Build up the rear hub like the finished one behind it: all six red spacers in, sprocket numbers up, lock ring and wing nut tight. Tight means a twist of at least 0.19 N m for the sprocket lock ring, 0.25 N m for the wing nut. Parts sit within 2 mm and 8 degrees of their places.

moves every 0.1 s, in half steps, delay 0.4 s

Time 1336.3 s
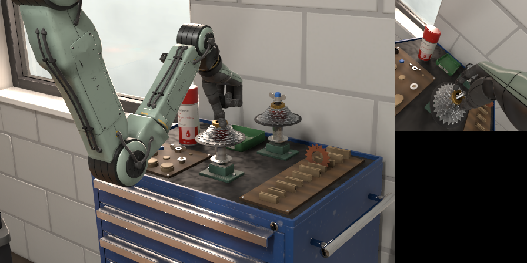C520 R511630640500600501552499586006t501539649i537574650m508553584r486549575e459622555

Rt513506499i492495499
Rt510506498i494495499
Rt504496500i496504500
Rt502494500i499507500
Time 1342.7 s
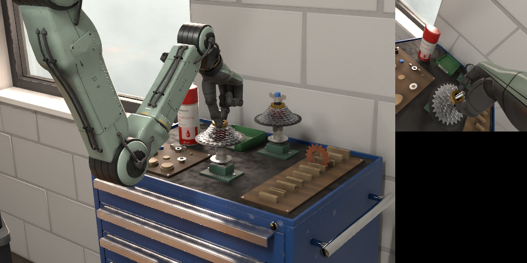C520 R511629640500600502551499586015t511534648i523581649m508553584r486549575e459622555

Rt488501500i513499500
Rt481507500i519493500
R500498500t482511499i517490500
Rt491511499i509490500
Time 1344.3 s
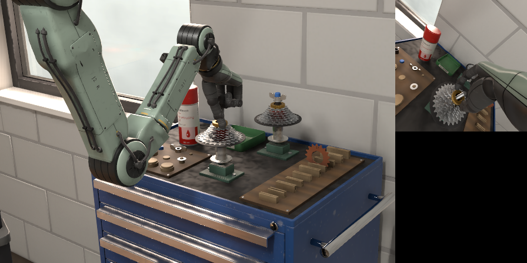C520 R511629641500600501551499586011t502536648i532579650m508553585r486549575e459622555

Rt506493501i497507501
Rt504490501i498510501
Rt501490501i501509500
R500504500t492497501i509502500
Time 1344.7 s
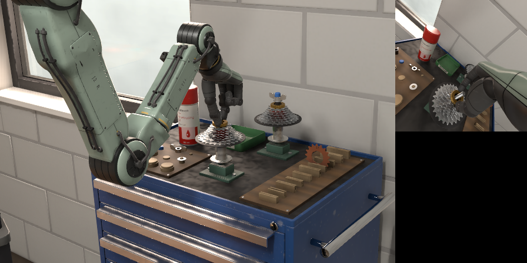C520 R511628640500600502551499586012t515535648i522579649m508553584r486549575e459622555

Rt483504500i517496500
Rt480510499i519491500
Rt487511499i513490500
Rt496510499i503491499
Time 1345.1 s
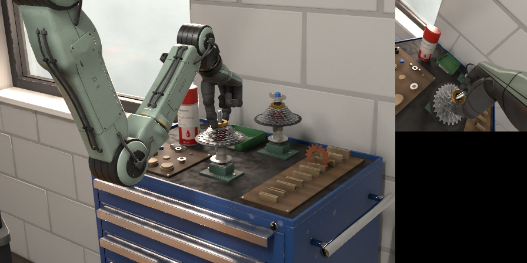C520 R511630641500600501552499586026t517526649i522588650m508553584r486549575e459622555

Rt505510500i496490498
Rt508510500i494490498
Rt508505501i495495499
Rt508504501i495496499
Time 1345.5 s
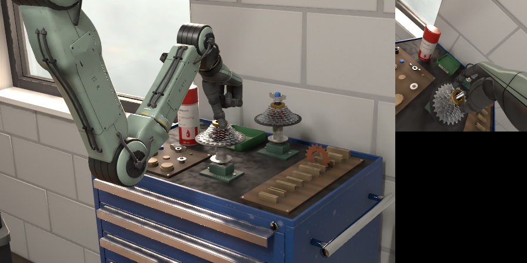C520 R511629640500600501552499586011t496535648i543578650m508553584r486549575e459622555

Rt509503500i494497498
Rt512502500i493498498
Rt514501500i491498499
Rt516501500i491498499
Rt515502499i491498499
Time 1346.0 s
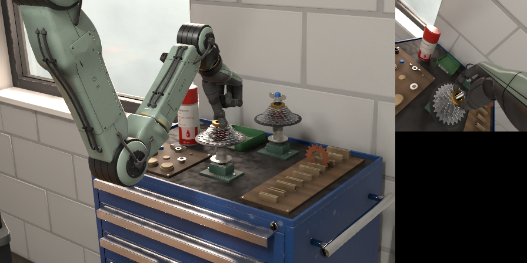C520 R511629641500600501552499586005t499540649i539574650m508553584r486549575e459622555

R498508500t514502499i493499499
Rt510501500i494499500
Rt505490502i496508502
Rt504487502i498511502
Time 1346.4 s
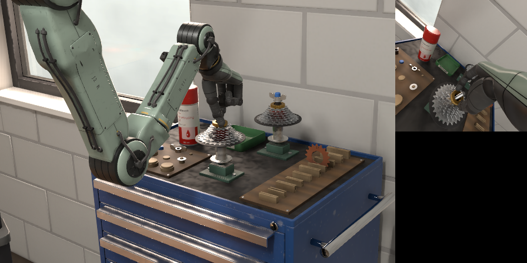C520 R511628641500600502551498586008t507537648i529576649m508553584r486549575e459622555

Rt502486501i499512501
Rt496488502i506505500
Rt487493502i514499500
Rt481499502i519492500
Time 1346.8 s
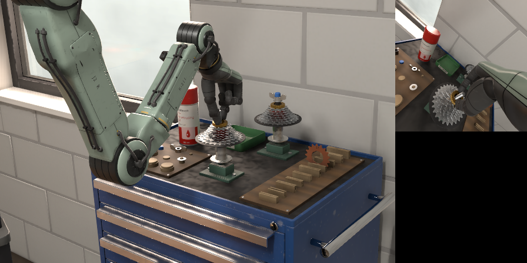C520 R511628641500600502551499586007t516539647i521576649m508553584r486549575e459622555

Rt480501501i516490500
Rt489504499i507490499
Rt502509500i499491499
Rt508510500i494490498
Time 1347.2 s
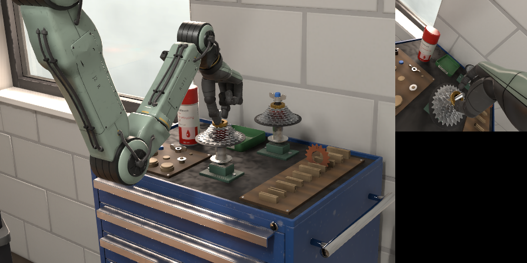C520 R510628641500600502551499586015t512536648i532586650m508553584r486549575e459622556

Rt508506501i494493499
Rt508504501i495495499
Rt509503500i494496498
Rt511502500i493497498
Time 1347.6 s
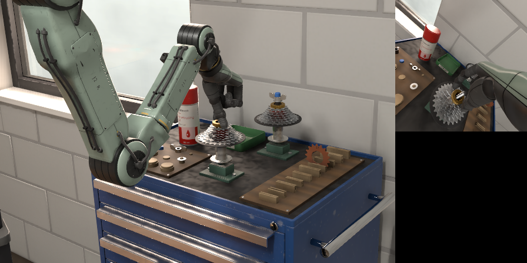C520 R511630640499600501552499586006t497539648i542575649m508553584r486549575e459622555

Rt514501500i492498498
Rt515501499i491498498
Rt516502499i491498498
Rt515503499i492498499
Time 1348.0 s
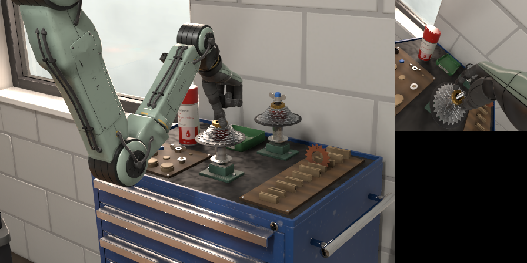C520 R511629641500600501552499586005t499540649i538574650m508553584r486549575e459622555

Rt511502500i493499500
Rt506491502i495507502
Rt504488502i497510501
Rt503486502i498512501
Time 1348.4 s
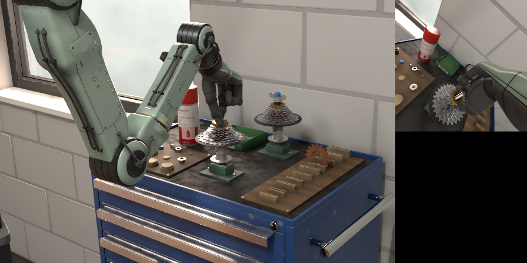C520 R511628641500600502551499586008t510538648i528576648m508553584r486549575e459622555

Rt499487502i503506500
Rt490491502i511500500
Rt483496502i518494500
Rt480500501i518490500
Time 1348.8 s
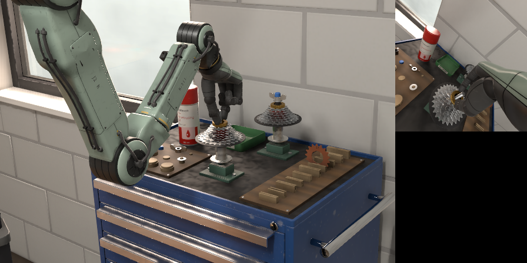C520 R511628641500600502552499586012t517537647i520584649m508553584r486549575e459622556

Rt485502500i511490500
Rt497508499i501491499
Rt505510500i495491499
Rt508509500i494491498
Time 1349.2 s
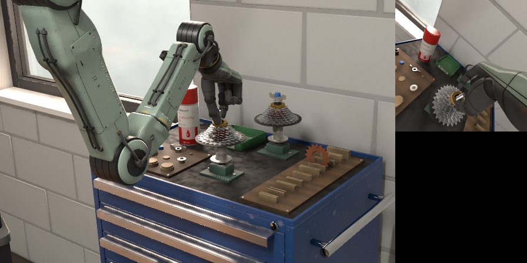C520 R510628641500600502551499586014t511536648i532586650m508553584r486549575e459622556

Rt508505501i496495499
Rt509503501i495496499
Rt510502500i494497498
Rt512501500i492498498
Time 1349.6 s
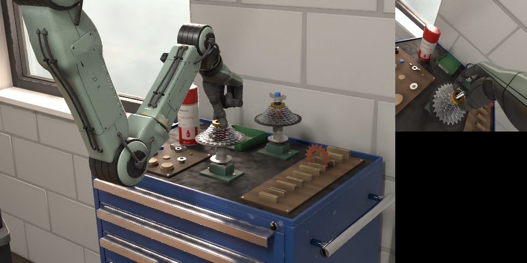C520 R511630641499600501552499586004t498540649i540574650m508553584r486549575e459622555

Rt515501499i491498498
Rt516502500i491498499
Rt516502499i492498499
Rt513502499i493498499
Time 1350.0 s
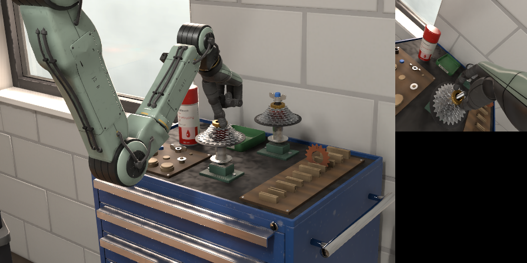C520 R511629641500600501551499586006t499539648i537575650m508553584r486549575e459622555

Rt510501500i495499500
Rt504489502i496509501
Rt503487502i498512501
Rt501486502i500512501
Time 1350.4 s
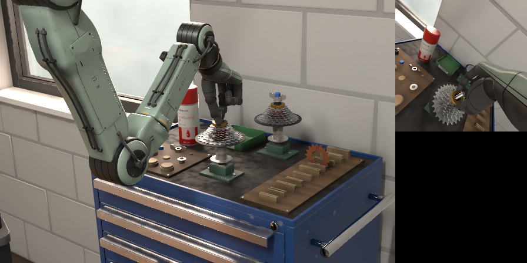C520 R511628641500600502551498586007t514539647i525576648m508553584r486549575e459622555

Rt494489502i507504501
Rt485494502i515497501
Rt480499502i519491500
Rt481501500i514489499
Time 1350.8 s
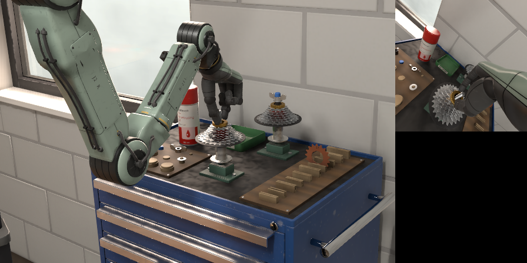C520 R511628641500600502551499586012t517538647i521584649m508553584r486549575e459622555

Rt492505499i505490499
Rt503509500i497491499
Rt507510501i494491499
Rt508505501i495494499
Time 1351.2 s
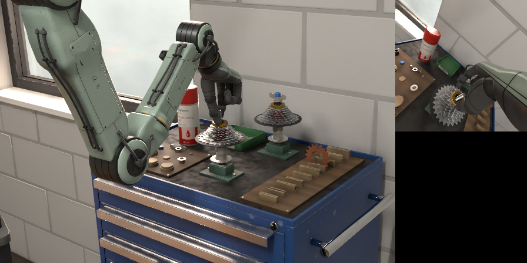C520 R510629641500600501552499586015t500534649i539582650m508553584r486549575e459622555

Rt508504501
Rt510503500i495496498
Rt511502500i493497498
Rt514501499i491498498
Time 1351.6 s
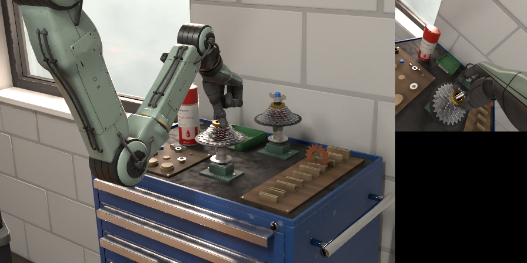C520 R511629641500600501552499586004t498540649i540574650m508553584r486549575e459622555

Rt515501499i490498498
Rt516502500i490497499
Rt514502499i492498499
Rt511502500i494499500
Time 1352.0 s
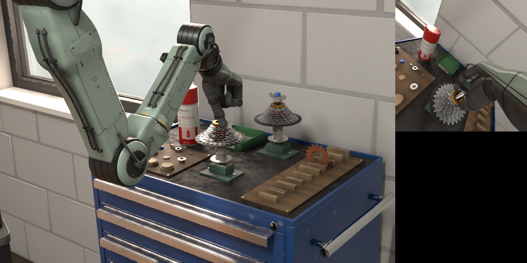C520 R511629641500600501551499586007t500539648i537576650m508553584r486549575e459622555

Rt505491501i496508501
Rt504488502i498511501
Rt503486502i499512501
Rt497488502i504506500
